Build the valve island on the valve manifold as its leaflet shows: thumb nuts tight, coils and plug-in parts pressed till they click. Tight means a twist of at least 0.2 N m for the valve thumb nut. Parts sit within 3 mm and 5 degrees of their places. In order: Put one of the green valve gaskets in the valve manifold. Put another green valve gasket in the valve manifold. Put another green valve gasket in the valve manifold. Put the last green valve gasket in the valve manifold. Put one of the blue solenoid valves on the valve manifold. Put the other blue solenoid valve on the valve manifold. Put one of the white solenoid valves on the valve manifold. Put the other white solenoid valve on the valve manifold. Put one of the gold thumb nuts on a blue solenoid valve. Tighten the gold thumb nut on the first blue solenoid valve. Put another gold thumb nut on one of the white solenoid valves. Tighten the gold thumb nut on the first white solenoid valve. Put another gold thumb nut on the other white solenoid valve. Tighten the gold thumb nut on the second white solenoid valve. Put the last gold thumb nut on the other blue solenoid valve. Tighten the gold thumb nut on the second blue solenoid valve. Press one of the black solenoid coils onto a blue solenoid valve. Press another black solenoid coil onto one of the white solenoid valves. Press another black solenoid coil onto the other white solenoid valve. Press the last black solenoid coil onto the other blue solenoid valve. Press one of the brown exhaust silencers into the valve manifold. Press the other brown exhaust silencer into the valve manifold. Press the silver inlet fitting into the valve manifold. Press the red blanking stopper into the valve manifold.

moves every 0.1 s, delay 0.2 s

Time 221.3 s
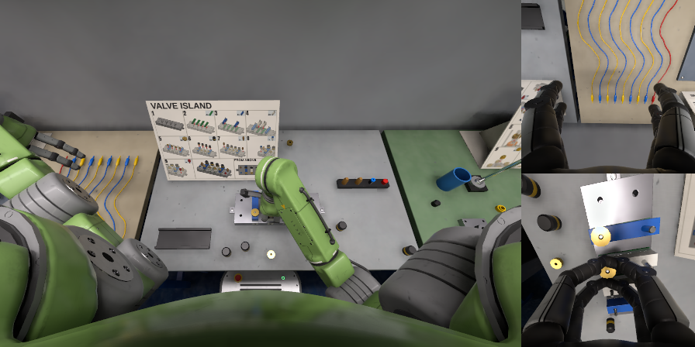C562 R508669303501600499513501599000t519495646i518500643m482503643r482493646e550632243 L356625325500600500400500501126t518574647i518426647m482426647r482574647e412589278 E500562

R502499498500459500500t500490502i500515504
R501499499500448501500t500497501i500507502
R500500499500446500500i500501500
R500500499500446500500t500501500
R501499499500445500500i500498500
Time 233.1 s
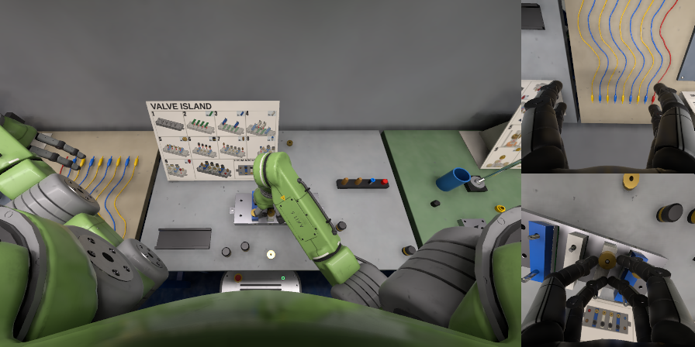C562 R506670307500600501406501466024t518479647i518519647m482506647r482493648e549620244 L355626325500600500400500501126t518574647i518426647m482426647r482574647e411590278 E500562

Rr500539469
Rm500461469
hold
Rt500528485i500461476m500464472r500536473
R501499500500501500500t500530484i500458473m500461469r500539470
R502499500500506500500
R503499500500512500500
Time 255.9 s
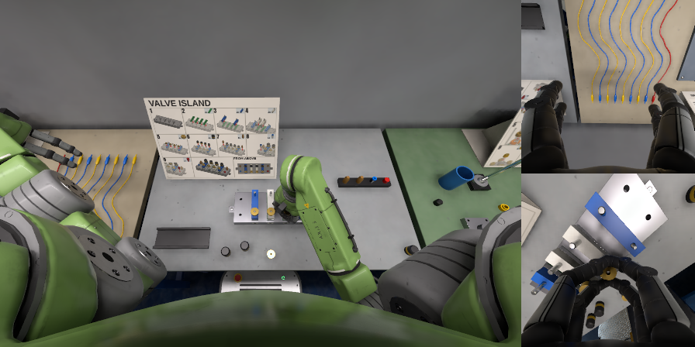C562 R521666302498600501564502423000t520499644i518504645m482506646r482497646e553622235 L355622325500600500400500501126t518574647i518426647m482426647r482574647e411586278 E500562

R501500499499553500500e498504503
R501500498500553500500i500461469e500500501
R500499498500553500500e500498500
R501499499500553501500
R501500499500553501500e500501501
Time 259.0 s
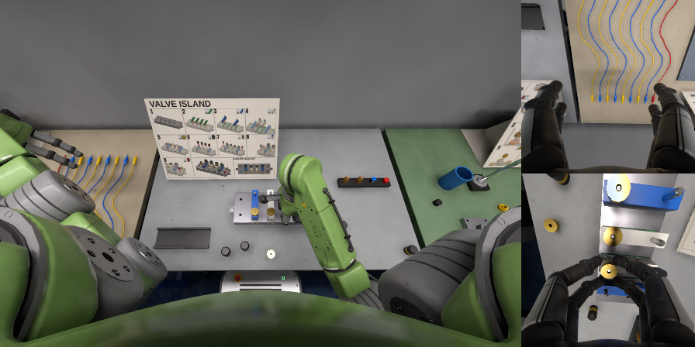C562 R520666302501600499477501597016t518484646i518516646m482516646r482485647e553626237 L355623325500600500400500501126t518574647i518426647m482426647r482574647e411587278 E500562

R501499499500446500500
R501499499500446500500
R501500499500445501500
R501500499500445501500
R501500499500446500500
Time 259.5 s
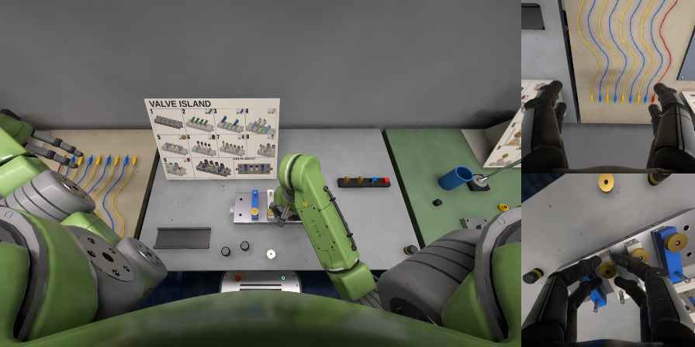C562 R520666303502600500405502530017t518484646i518517646m482517646r482483646e553621236 L355623325500600500400500501126t518574647i518426647m482426647r482574647e411587278 E500562

R501499499501446500500e500497500
R501499499500445500500e500501500
R501500499500445500500e500501500
R501500499500445501500e500501500
R501500499500445500500
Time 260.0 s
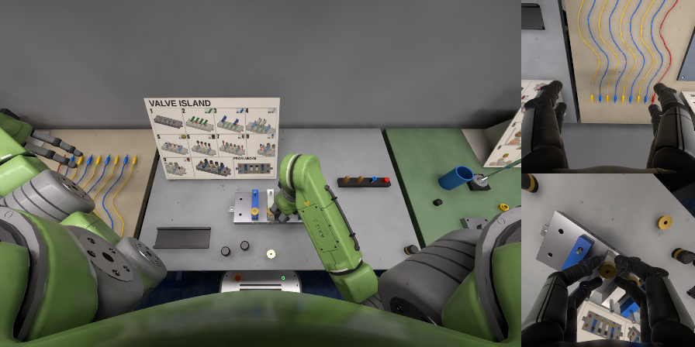C562 R521665303501600501426501432017t518484646i518517646m482517646r482483646e554618235 L355623325500600500400500501126t518574647i518426647m482426647r482574647e411586278 E500562

R501499499500446500500
R501499499500446500500
R501499499500445500500
R501500499500445501500
R501500499500445501500
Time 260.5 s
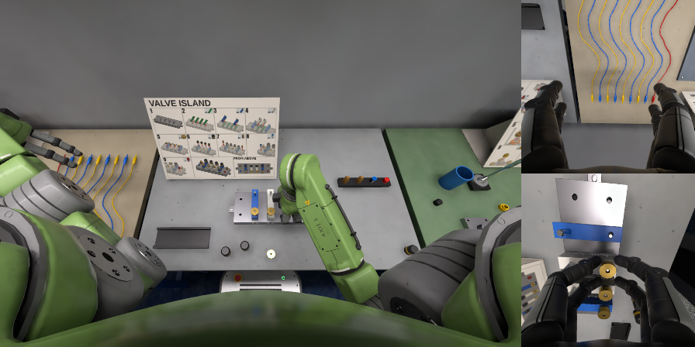C562 R521665303499600500521500402018t518484646i518517646m482517646r482483646e554615235 L355622325500600500400500501126t518574647i518426647m482426647r482574647e411586278 E500562

R501500499501446500500
R501499499501446500500
R501499499500445500500
R501500499500445500500
R501501499500445501500
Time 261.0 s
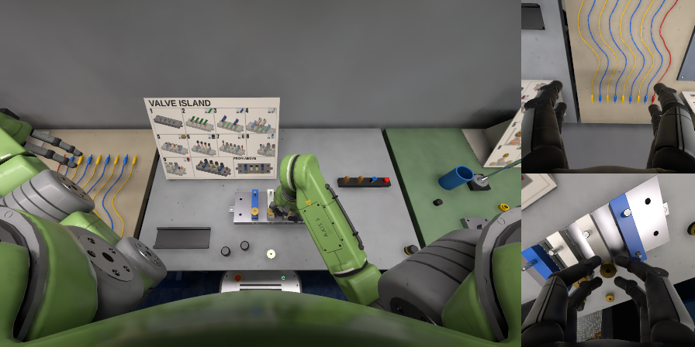C562 R521665303499600499595501469018t518484646i518517646m482517646r482483646e554611234 L355622325500600500400500501126t518574647i518426647m482426647r482574647e411586278 E500562

R501501500500447501500
R501501500500453500500
R501502499500462500500
R501501499500478500500
R501500499
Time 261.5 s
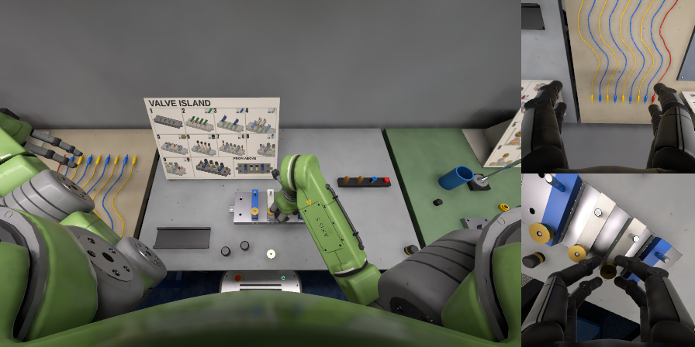C562 R520666303500600499578501562018t518484646i518517646m482517646r482483646e554611234 L355622325500600500400500501126t518574647i518426647m482426647r482574647e411586279 E500562

hold
hold
Rt500505500i500495500m500495500r500504500
hold
Rt500505500m500495500r500504500
Rt500505500i500495500m500495500r500504500
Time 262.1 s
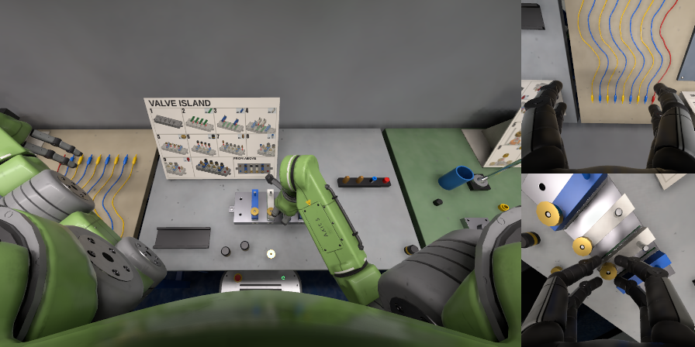C562 R521666303500600499565501576015t518485646i518516646m482516646r482484646e554611234 L355622325500600500400500501126t518574647i518426647m482426647r482574647e411586278 E500562

Rt500504500i500495500m500495500r500504500
Rt500505500i500495500m500495500r500504500
Rt500504500i500495500m500495500r500504500
Ri500498500r500504500
R501500499500501500500i500500499r500505501e500504500
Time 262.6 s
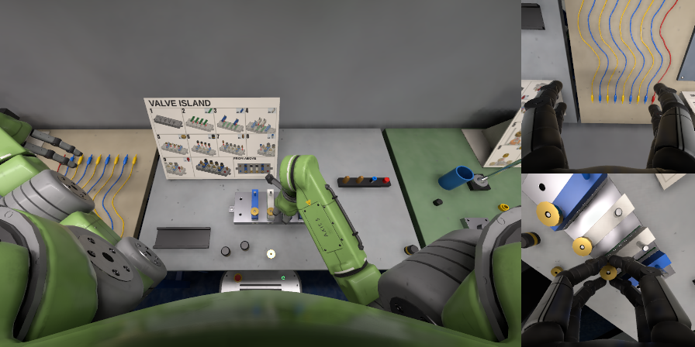C562 R521666303500600499565501576000t518493647i518509647m482508647r482490646e554611234 L355622325500600500400500501126t518574647i518426647m482426647r482574647e411586278 E500562

R501500498500504501500t500506497i500490496m500491496r500508497
R501500499500512501500t500518490i500473485m500474485r500524486
R501500499500523500500t500527483i500461474m500462473r500535474
R501499499500535500500t500522487i500468480m500468479r500529481
R501499499500545500500t500523486i500467478m500467477r500530479
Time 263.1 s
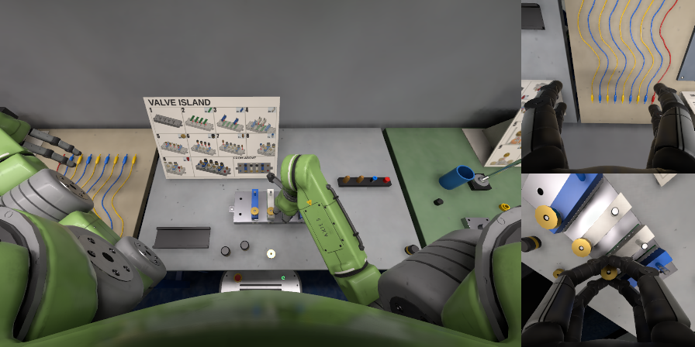C562 R520666303500600498571501570000t519495646i518506646m482506647r482495646e554612234 L355621325500600500400500501126t518574647i518426647m482426647r482574647e411586278 E500562

R501499498500551500500t500526483i500464474m500463473r500533476
R501499499500553500500t499527482i500462471m500463471r500535473
R501499499500553500500t499528480i500461469m500461468r500536471
R501499498500553500500
R501499498500553500500
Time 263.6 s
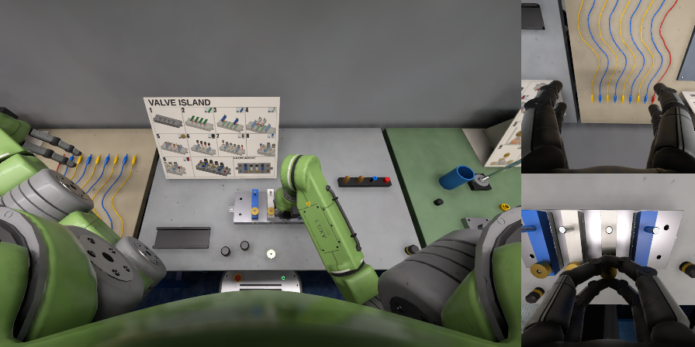C562 R521666303498600499600501493000t519497645i518504645m482503645r482497644e554617234 L355622325500600500400500501126t518574647i518426647m482426647r482574647e411586278 E500562

R501499498500553500500
R501499499499553500500m500462469
R500499499499553500500r500536472
R501499499500553500500
R501499498500553500500
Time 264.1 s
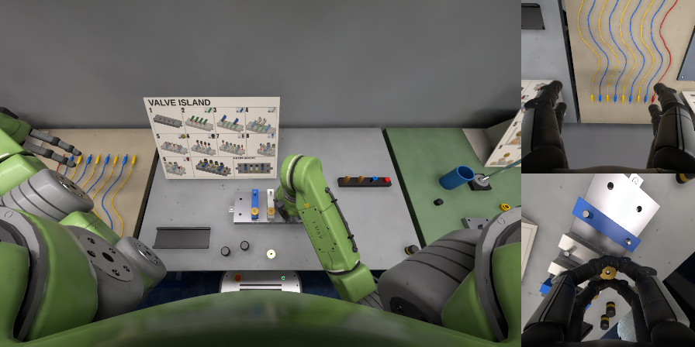C562 R521666302498600500548501412000t519497645i518504645m482503646r482497644e553623235 L355622325500600500400500501126t518574647i518426647m482426647r482574647e411586278 E500562

R501499499500553500500e499501502
R501500499499553500500e500496501
R501500498499553500500e500497501
R501499498500553500500e500500501
R501499499500553500500m500460467e500500500
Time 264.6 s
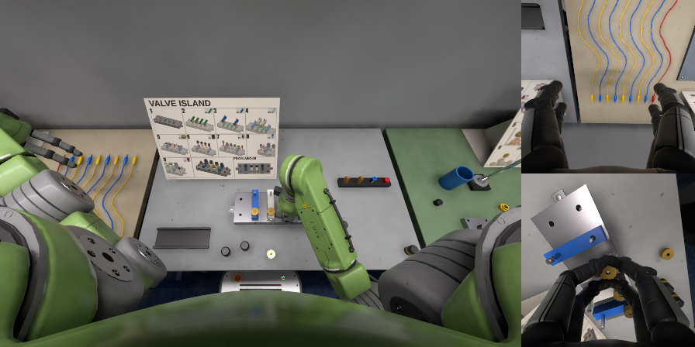C562 R521667303499600501451501413000t519497645i518504645m482504646r482497644e553627236 L355623325500600500400500501126t518574647i518426647m482426647r482574647e411586278 E500562

R501500498500553500500e500499500
R501499498500553500500e500500500
R501499498500553500500e500500501
R501499498500554500500e500500500
R501499498500553500500e500499500
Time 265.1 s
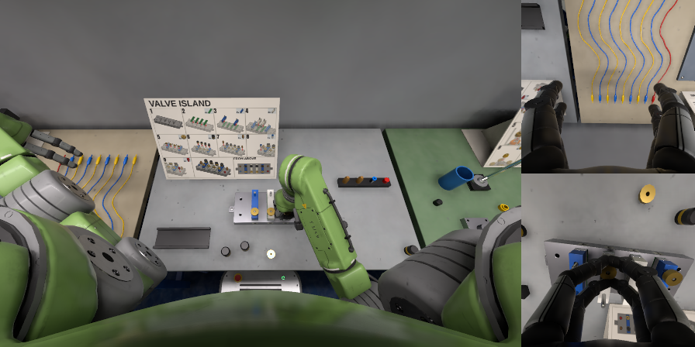C562 R521666302501600501400501495000t519496645i518505646m482504646r482498644e553626236 L355623325500600500400500501126t518574647i518426647m482426647r482574647e411586278 E500562

R501499498500553501500r500534473e500500501
R500499499500554501500e500500500
R500500499500553500500e500500501
R501499499500553500500m500458466r500534474e500500500
R501499499500549500500
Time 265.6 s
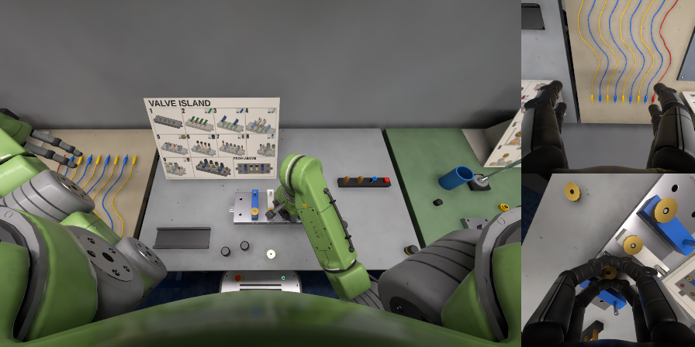C562 R521666303501600499443501582000t519496645i518505646m482506647r482498643e553626236 L355622325500600500400500501126t518574647i518426647m482426647r482574647e411586278 E500562

R501500499500543500500
R501499499500530500500t499527481
R501499499500514500500
hold
hold
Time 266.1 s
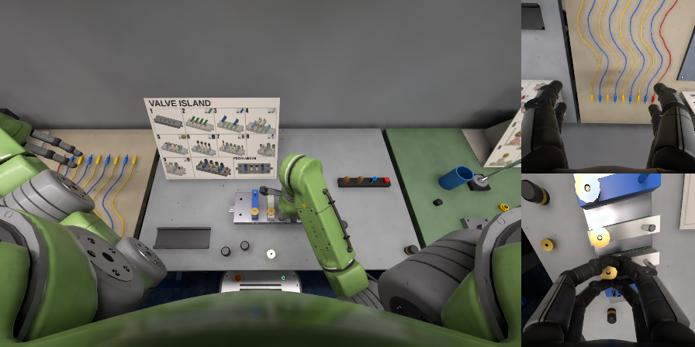C562 R521666303500600498522501598000t519498645i518504646m482505647r482499643e552629237 L355622325500600500400500501126t518574647i518426647m482426647r482574647e411586278 E500562

R501499499501498500500t499527481m500458467r500533475
R501498499501497500500t499519488i500469479m500468477r500524484
R501497499500492500500t499501497i500491494m500490492r500503497
R501496499500484500500t499487502i500510500m500509499r500486503
R501497499500468500500t499486502i500512501m500512500r500485504
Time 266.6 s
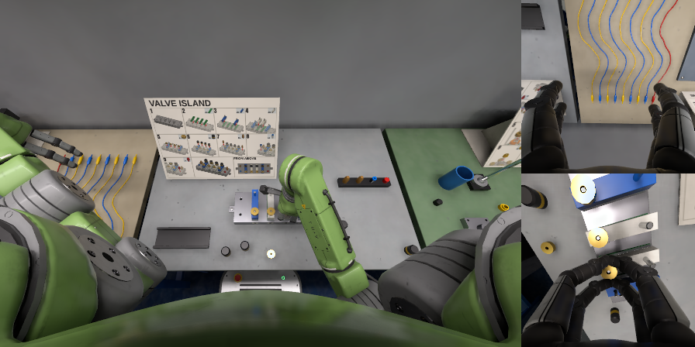C562 R521666303501600499523501597000t519498645i518504646m482505647r482499643e553629237 L355622325500600500400500501126t518574647i518426647m482426647r482574647e411586278 E500562

R501499499500453500500t500488503i500513503r500486504
R501500499500447500500m500508502r500494502
R501499499500445500500t500499500m500502500r500498500
R501499499501445500500
R501500500501445500500
